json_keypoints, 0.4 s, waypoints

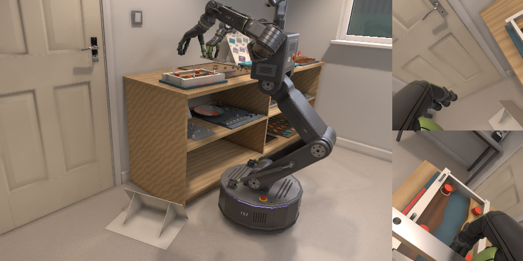R 442 -112 970, 0 1 -100, 34 94 1, 19, tips 15 30 124, 22 65 125, 6 65 125, -10 40 59, -20 38 54. L 278 422 1062, 0 1 -100, -100 0 0, 96, tips 15 12 123, 21 -106 124, 4 -106 125, -13 -107 122, -28 -104 102. Base. Camera -460 1683 1254, 46 -81 -37, -86 -50 3
{"right": {"points": [441.8, -113.1, 1089.9, 435.3, -130.8, 969.8, 448.7, -93.7, 970.1], "thumb": [14.9, 30.4, 123.9], "index": [21.9, 64.8, 125.3], "middle": [6.4, 64.6, 125.2], "ring": [-9.6, 40.0, 58.7], "little": [-20.4, 38.0, 54.3]}, "left": {"points": [277.5, 420.5, 1182.3, 220.0, 422.3, 1062.1, 336.0, 422.1, 1062.5], "thumb": [15.1, 12.0, 123.1], "index": [21.1, -105.7, 124.2], "middle": [4.0, -106.2, 125.3], "ring": [-12.5, -106.9, 121.5], "little": [-28.1, -104.4, 102.2]}, "base": [0.0, 0.0, 0.000]}

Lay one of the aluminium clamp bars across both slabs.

{"right": {"points": [449.0, -98.2, 1089.0, 444.3, -110.6, 969.1, 452.7, -87.3, 968.9], "thumb": [20.1, 70.6, 102.8], "index": [20.1, 41.6, 116.2], "middle": [5.1, 42.7, 114.3], "ring": [-9.8, 40.1, 58.5], "little": [-19.7, 37.9, 54.5]}, "left": {"points": [285.5, 436.4, 1174.2, 227.2, 436.5, 1054.4, 343.2, 436.4, 1054.1]}, "base": [32.4, 68.7, -0.054]}
